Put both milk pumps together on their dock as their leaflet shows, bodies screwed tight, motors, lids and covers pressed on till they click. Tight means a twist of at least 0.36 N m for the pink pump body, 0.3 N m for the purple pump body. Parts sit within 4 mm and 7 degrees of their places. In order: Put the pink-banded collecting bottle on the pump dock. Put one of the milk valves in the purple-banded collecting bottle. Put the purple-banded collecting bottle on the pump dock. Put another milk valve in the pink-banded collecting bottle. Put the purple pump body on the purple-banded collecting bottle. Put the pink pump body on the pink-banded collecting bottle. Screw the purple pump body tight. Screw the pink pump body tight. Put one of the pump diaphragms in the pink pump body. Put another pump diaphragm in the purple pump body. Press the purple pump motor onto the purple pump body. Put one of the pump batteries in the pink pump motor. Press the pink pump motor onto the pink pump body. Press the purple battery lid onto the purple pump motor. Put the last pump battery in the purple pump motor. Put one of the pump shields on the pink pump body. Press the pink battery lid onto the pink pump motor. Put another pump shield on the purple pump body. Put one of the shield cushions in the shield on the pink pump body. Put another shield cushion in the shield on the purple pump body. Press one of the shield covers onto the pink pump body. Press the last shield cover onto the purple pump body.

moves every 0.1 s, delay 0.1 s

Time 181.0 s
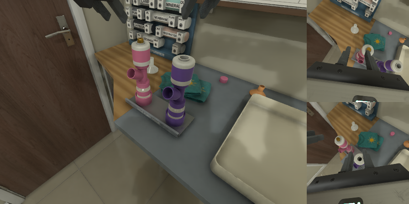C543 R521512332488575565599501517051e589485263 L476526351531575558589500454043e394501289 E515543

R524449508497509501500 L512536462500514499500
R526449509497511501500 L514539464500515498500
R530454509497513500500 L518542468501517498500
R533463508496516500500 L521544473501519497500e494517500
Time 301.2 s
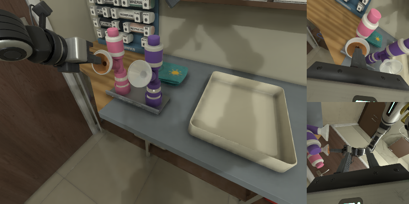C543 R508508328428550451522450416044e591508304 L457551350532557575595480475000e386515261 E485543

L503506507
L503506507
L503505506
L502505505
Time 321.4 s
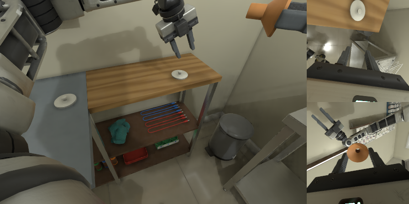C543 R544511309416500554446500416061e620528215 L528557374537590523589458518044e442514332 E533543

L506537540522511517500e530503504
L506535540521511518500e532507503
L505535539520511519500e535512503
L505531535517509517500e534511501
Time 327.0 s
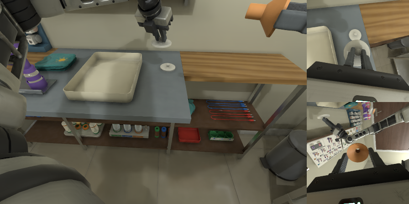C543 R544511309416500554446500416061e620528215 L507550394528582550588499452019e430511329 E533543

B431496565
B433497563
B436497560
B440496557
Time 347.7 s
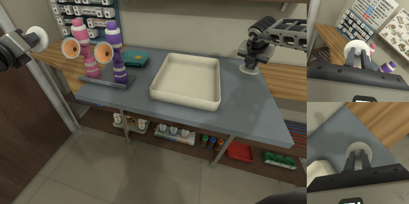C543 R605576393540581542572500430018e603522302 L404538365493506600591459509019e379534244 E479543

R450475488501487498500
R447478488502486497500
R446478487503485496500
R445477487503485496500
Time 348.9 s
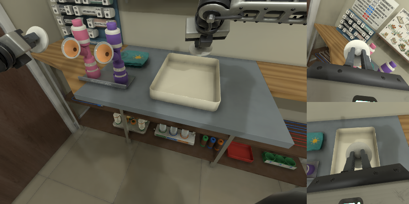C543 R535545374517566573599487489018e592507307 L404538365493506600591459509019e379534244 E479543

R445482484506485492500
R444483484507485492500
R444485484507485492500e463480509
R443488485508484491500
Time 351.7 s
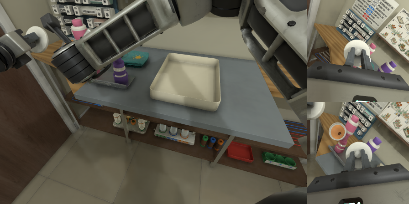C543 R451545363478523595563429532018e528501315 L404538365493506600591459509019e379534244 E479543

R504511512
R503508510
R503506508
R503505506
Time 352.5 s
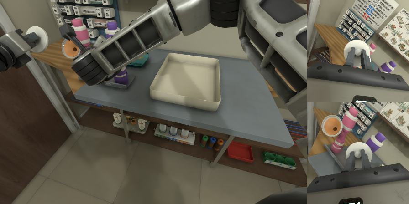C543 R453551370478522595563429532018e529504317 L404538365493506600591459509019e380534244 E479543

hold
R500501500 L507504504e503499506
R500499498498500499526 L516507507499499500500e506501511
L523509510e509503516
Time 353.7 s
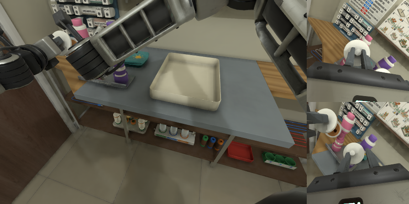C543 R460542364478524594562429533044e537496315 L418543371492507599591459510019e386537254 E479543

R521492507
R512496504
hold
hold
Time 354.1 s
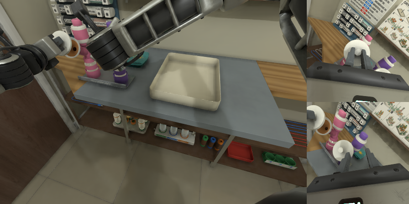C543 R466540365477524594562429533044e544495315 L418543371492507599591459510019e386537254 E479543

hold
L501504504500499500500
L502508510
R500500501 L504511513501499500500
L504511514
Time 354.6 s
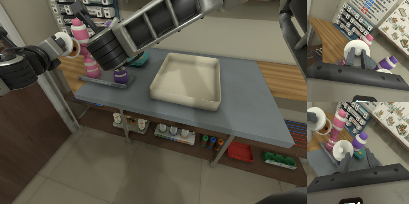C543 R466540365478524594562429533044e543495315 L419545374491506599591459511019e388539257 E479543

L503510512
L502507510
L502506508e506500506
L502504506
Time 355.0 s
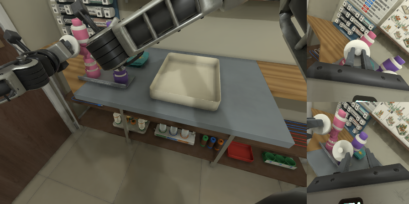C543 R466540365478524594562429533044e543495316 L420550379491506599591459511019e392541261 E479543

L501503504
L501503503
L500503503
hold
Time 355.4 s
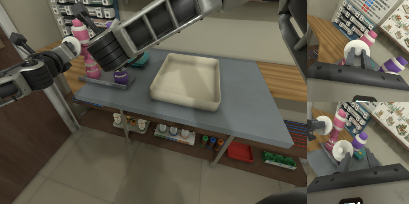C543 R466540366478524594562429533044e543495316 L420551381491505599591459511019e393542262 E479543

hold
R502498493 L500501499
R504496485 L499499498
R505494478 L497498499499503501500
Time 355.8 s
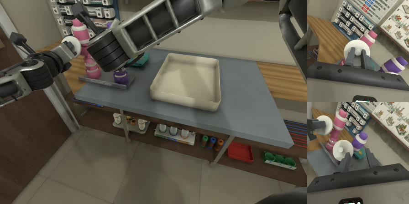C543 R467540363478524594562429533044e544494315 L420551380491506599591459511019e392542261 E479543

R506494474 L496498501499506501500
R506494476 L494499501500506500500
R504495482 L495500501500506500500
R502498491
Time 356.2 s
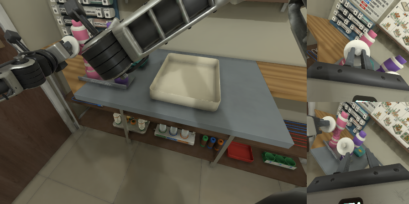C543 R469537353477524594562429533044e545491313 L418550380499507600592460504019e390541259 E479543

L499500500500501500525
R500500500 L499500500
hold
hold
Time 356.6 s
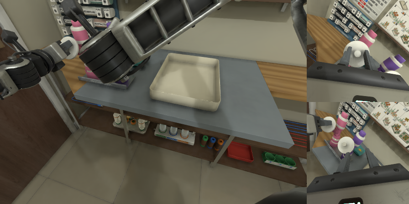C543 R470537351478524594562429533044e544490313 L418550380501507600592460502044e390541259 E479543

L500500499
L499497494
L497493488
L497491479
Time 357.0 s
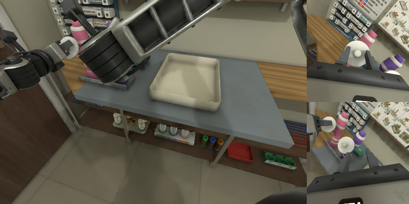C543 R470537351478524594562429533044e544490313 L417549379501507600592460502044e388540257 E479543

L497491470
L497492464e481492472
L498493462e483493472
L499496467e486497474
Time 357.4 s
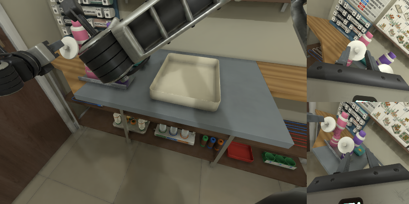C543 R470537351478524594562429533044e544491313 L416546365501507600592460502044e380537245 E479543

L500498475e490497480
L500499487
hold
hold
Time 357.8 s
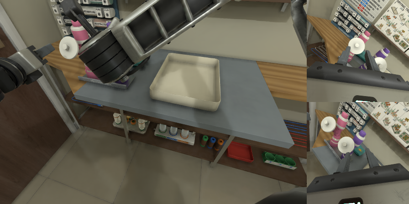C543 R469536351477524594562429533044e545490313 L416545356501507600592460502044e378536240 E479543

hold
hold
hold
hold
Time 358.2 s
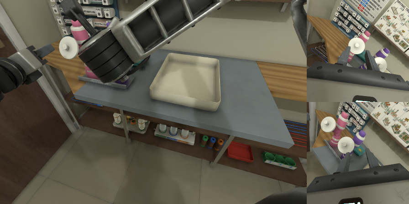C543 R470536351478524594562429533044e545490313 L416545356501507600592460502044e378536240 E479543

hold
hold
hold
hold
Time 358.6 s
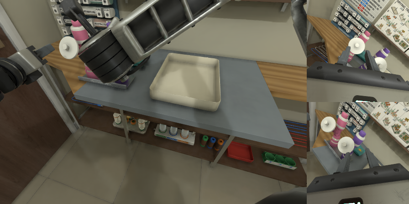C543 R470536351478524594562429533044e545490313 L416545356501507600592460502044e378536240 E479543

done
